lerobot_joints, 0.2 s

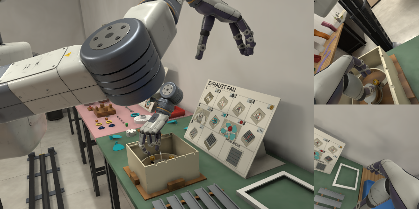R joints 100 29 -66 87 -114 98 -129, 623 -123 1260, 0 0 -100, 100 0 0, 96, tips 15 -12 123, 21 106 124, 4 106 125, -13 107 122, -28 104 102. L joints 67 38 -81 86 111 -92 -108, 457 151 893, 0 -7 -100, 89 46 -3, 29, tips 14 -25 124, 24 -69 126, 7 -69 126, -10 -40 66, -21 -39 60. Torso joints 731. Base. Camera 353 -762 1346, 14 95 -29, 98 -17 -8
{"right_j1.pos": 100.3, "right_j2.pos": 28.8, "right_j3.pos": -65.6, "right_j4.pos": 86.5, "right_j5.pos": -114.1, "right_j6.pos": 98.5, "right_j7.pos": -129.1, "right_grip.pos": 100, "right_thumb_x.pos": 15.0, "right_thumb_y.pos": -12.0, "right_thumb_z.pos": 123.1, "right_index_x.pos": 21.1, "right_index_y.pos": 105.6, "right_index_z.pos": 124.2, "right_middle_x.pos": 4.0, "right_middle_y.pos": 106.2, "right_middle_z.pos": 125.3, "right_ring_x.pos": -12.5, "right_ring_y.pos": 106.7, "right_ring_z.pos": 121.6, "right_little_x.pos": -28.1, "right_little_y.pos": 104.4, "right_little_z.pos": 102.2, "left_j1.pos": 67.2, "left_j2.pos": 38.2, "left_j3.pos": -80.9, "left_j4.pos": 86.1, "left_j5.pos": 110.8, "left_j6.pos": -91.8, "left_j7.pos": -108.1, "left_grip.pos": 30, "left_thumb_x.pos": 14.5, "left_thumb_y.pos": -24.8, "left_thumb_z.pos": 124.5, "left_index_x.pos": 24.0, "left_index_y.pos": -69.4, "left_index_z.pos": 125.7, "left_middle_x.pos": 6.7, "left_middle_y.pos": -68.9, "left_middle_z.pos": 125.7, "left_ring_x.pos": -9.7, "left_ring_y.pos": -39.7, "left_ring_z.pos": 66.0, "left_little_x.pos": -21.0, "left_little_y.pos": -38.8, "left_little_z.pos": 59.7, "t1.pos": 731.3, "forward.pos": 0.0, "left.pos": 0.0, "turn_left.pos": 0.0}

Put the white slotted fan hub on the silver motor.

{"right_j1.pos": 100.3, "right_j2.pos": 28.8, "right_j3.pos": -65.6, "right_j4.pos": 86.5, "right_j5.pos": -114.1, "right_j6.pos": 98.5, "right_j7.pos": -129.1, "right_grip.pos": 100, "right_thumb_x.pos": 14.9, "right_thumb_y.pos": -11.9, "right_thumb_z.pos": 123.1, "right_index_x.pos": 21.1, "right_index_y.pos": 105.6, "right_index_z.pos": 124.3, "right_middle_x.pos": 3.9, "right_middle_y.pos": 106.2, "right_middle_z.pos": 125.3, "right_ring_x.pos": -12.6, "right_ring_y.pos": 106.7, "right_ring_z.pos": 121.6, "right_little_x.pos": -28.2, "right_little_y.pos": 104.3, "right_little_z.pos": 102.2, "left_j1.pos": 69.4, "left_j2.pos": 39.2, "left_j3.pos": -79.1, "left_j4.pos": 88.5, "left_j5.pos": 112.7, "left_j6.pos": -93.9, "left_j7.pos": -104.9, "left_grip.pos": 30, "left_thumb_x.pos": 14.6, "left_thumb_y.pos": -25.0, "left_thumb_z.pos": 124.5, "left_index_x.pos": 24.0, "left_index_y.pos": -70.0, "left_index_z.pos": 125.7, "left_middle_x.pos": 6.4, "left_middle_y.pos": -69.7, "left_middle_z.pos": 125.9, "left_ring_x.pos": -9.7, "left_ring_y.pos": -39.7, "left_ring_z.pos": 65.1, "left_little_x.pos": -20.8, "left_little_y.pos": -38.7, "left_little_z.pos": 59.7, "t1.pos": 731.4, "forward.pos": 0.0, "left.pos": 0.1, "turn_left.pos": 0.0}
